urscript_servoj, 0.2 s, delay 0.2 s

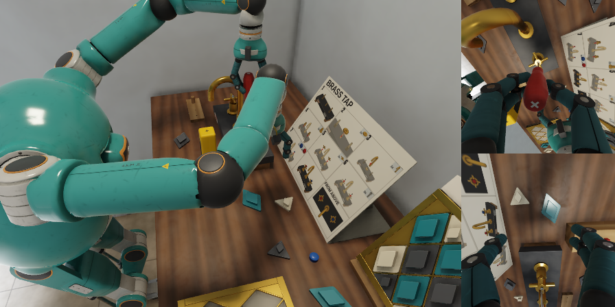R joints 110 44 -68 80 94 -98 -121, 557 -78 151, 0 0 -100, -100 -1 0, 104, tips 0 -61 146, 12 60 147, -12 60 147. L joints 136 48 -92 71 -62 95 26, 554 90 280, 0 0 -100, 90 -43 0, 18, tips 0 17 145, 12 -19 147, -12 -15 146. Torso joints 423. Base. Camera 342 -656 692, 15 74 -65, 98 -21 -2
servoj([1.9161, 0.7720, -1.1860, 1.3885, 1.6407, -1.7031, -2.1070]) # right
rq_move(45) # right
set_thumb([0.000, -0.061, 0.146]) # right
set_index([0.012, 0.060, 0.147]) # right
set_middle([-0.012, 0.060, 0.147]) # right
servoj([2.3752, 0.8345, -1.6022, 1.2371, -1.0776, 1.6649, 0.4452]) # left
rq_move(220) # left
set_thumb([0.000, 0.017, 0.145]) # left
set_index([0.012, -0.019, 0.147]) # left
set_middle([-0.012, -0.015, 0.146]) # left
set_torso([0.423])
set_base([0.000, 0.000, 0.0000])

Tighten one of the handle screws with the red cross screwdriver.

servoj([1.9107, 0.7701, -1.1878, 1.3871, 1.6393, -1.6991, -2.1086]) # right
set_index([0.012, 0.060, 0.146]) # right
set_middle([-0.012, 0.060, 0.146]) # right
servoj([2.4233, 0.8280, -1.7025, 1.2345, -1.0122, 1.6183, 1.2638]) # left
rq_move(250) # left
set_thumb([0.000, 0.000, 0.138]) # left
set_index([0.012, -0.002, 0.140]) # left
set_middle([-0.012, -0.007, 0.143]) # left
set_torso([0.425])
set_base([0.000, 0.000, 0.0006])
